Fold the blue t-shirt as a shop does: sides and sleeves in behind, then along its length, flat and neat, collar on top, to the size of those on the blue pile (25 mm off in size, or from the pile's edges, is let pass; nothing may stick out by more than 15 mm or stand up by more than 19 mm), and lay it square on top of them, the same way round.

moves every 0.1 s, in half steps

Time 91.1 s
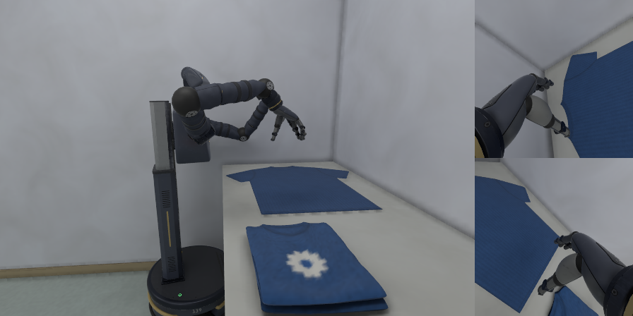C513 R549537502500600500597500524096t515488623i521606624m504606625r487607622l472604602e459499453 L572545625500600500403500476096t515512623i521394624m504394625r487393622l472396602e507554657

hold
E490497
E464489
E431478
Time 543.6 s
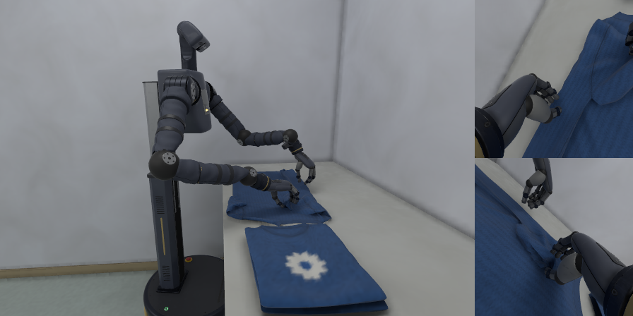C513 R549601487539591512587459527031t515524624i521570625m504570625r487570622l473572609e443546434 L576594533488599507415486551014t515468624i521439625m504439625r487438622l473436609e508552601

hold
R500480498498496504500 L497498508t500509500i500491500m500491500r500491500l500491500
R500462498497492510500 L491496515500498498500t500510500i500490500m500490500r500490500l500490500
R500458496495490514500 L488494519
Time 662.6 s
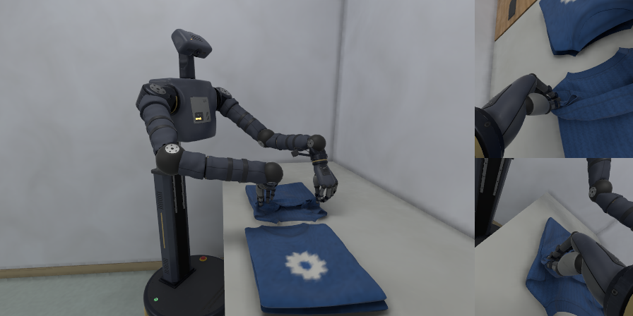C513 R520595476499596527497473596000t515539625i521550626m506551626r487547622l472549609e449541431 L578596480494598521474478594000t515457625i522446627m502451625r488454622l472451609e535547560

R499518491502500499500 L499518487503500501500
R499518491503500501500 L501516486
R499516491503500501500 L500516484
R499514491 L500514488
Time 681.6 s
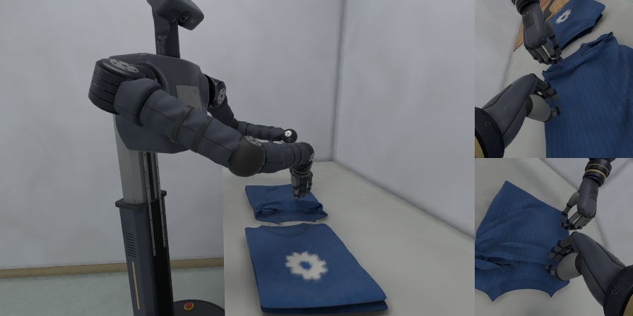C513 R555590476500600502527498596013t515533624i521561625m504561625r488562622l472563609e503530389 L562590514500600498476502597013t515467625i521439626m504439626r488439621l472437609e490532571

R510508526499506498500 L490512534500502500500
R506504515 L493506520
hold
hold
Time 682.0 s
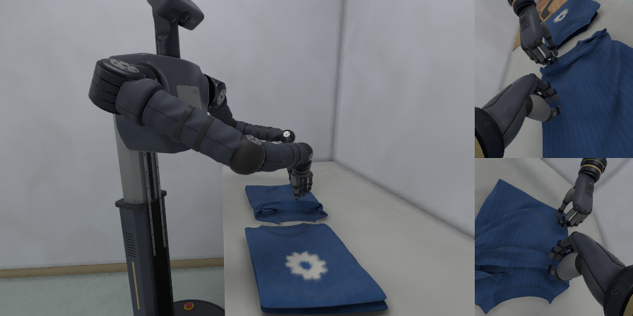C513 R556591479501600502529498596013t515533624i521561625m504561625r488562622l472563609e503530393 L561591518500600498476502597013t515467625i521439626m504439626r488439621l472437609e487531572

hold
R499508498498500501500 L500508500
R498516501496502501500 L500516500
R498522501496504501500 L500522500
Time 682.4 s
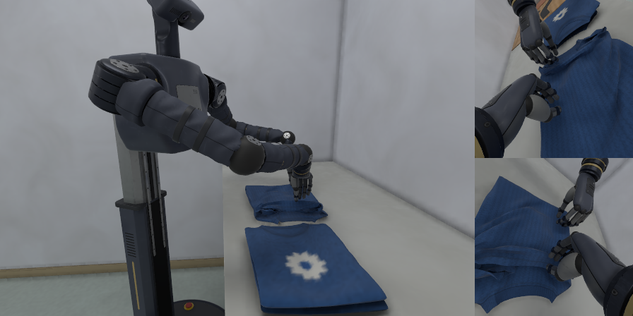C513 R556593479500600500530500596013t515533624i521561625m504561625r488562622l472563609e503531394 L561594517500600499477501597013t515467625i521439626m504439626r488439621l472437609e487532572

R498526501496506501500 L500524500
R497528499496506501500 L499526498
R497530499494506502500 L499528498
R497530499494506502500 L500528500
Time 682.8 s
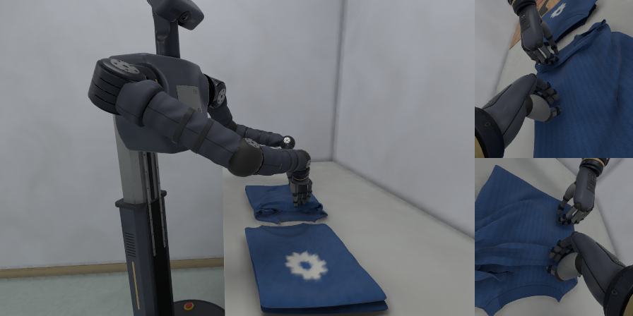C513 R556599479498600496534504594013t515533624i521561625m504561625r488562622l472563609e502532396 L561599517500600499477501597013t515467625i521439626m504439626r488439621l472437609e487535570

R498526501494506502500 L500526500
R498522501 L500520500
R499518498496502500500 L500516500
R499512498 L498510501
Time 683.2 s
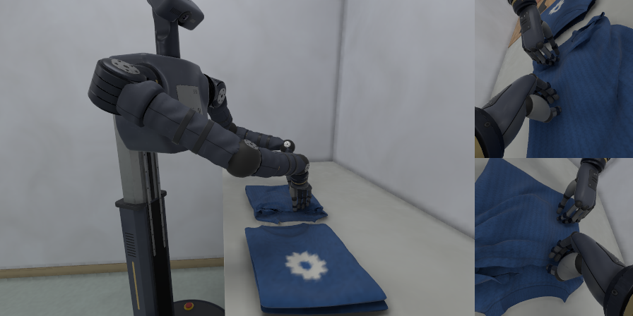C513 R555604479497600494536507593013t515533624i521561625m504561625r488562622l472563609e501534399 L561603517500600499477501597013t515467625i521439626m504439626r488439621l472437609e487537568

R500504500500502500500
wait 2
Lm500500499
hold
R499502496
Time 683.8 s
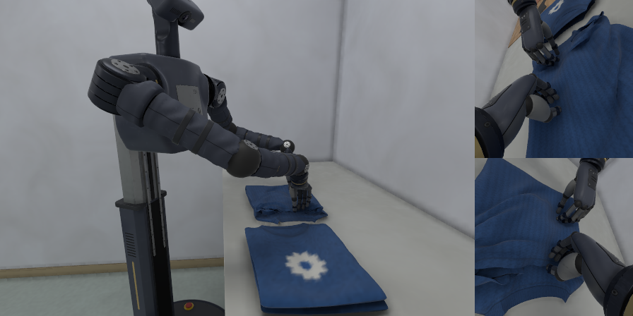C513 R555604479497600494537507593013t515533624i521561625m504561625r488562622l472563609e501534399 L561604517500600499476501597013t515467625i521439626m504439625r488439621l472437609e487537568

R499502492 Lt501501500i500500499m499500500
R501502487
R501502487
R501502485m499500501
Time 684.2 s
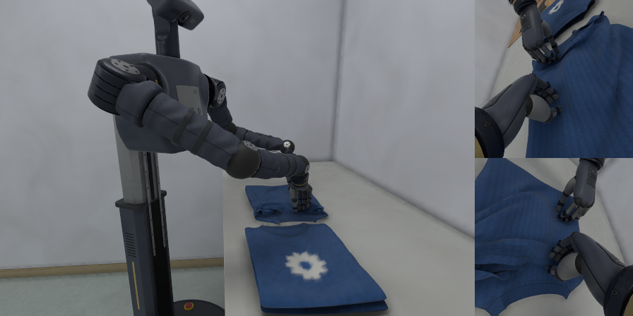C513 R555604477498600494537507593013t515533624i521561625m504561625r488562622l472563609e501534397 L561604517500600499477501597013t515467624i521439625m503439625r488439621l472437609e487537568

R501502485e505494485
R502502482e505494485
R502500484m500499500 Lm501500501
R502502484
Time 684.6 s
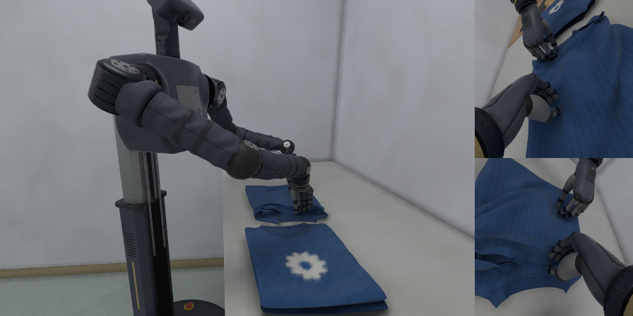C513 R556604473498600494537507593013t515533624i521561626m503561626r488562622l472563609e501534394 L561604517500600499477501597013t515467624i521439625m504439625r488439621l472437609e487537568

R501502487
R500500489
R501500491m501501499
hold
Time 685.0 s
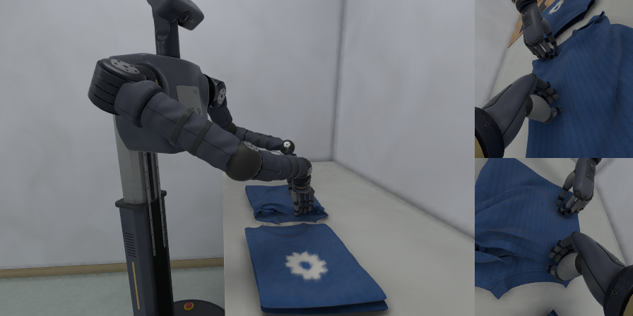C513 R556605471497600494537507593013t515533624i521561626m504560625r488562622l472563609e501534392 L561604517500600499476501597013t515467624i521439625m504439626r488439621l472437609e487537568

hold
hold
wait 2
R499500503
Lt499500500
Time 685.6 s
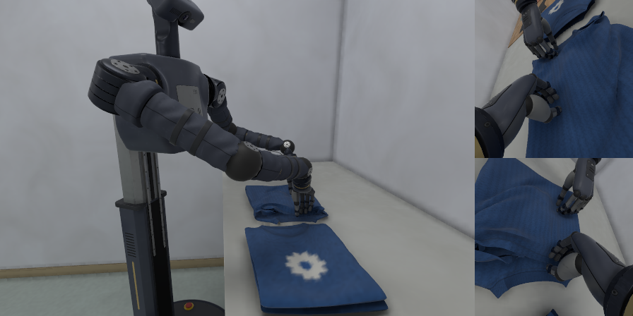C513 R556605471497600494537507593013t515533624i521561626m504561625r488562622l472563609e501534392 L561604517500600499477501597013t515467624i521439625m504439626r488439621l472437609e487537568

hold
Lm499500500
hold
Lt500501500
R500496500 L500496500
R499486498 L500484500
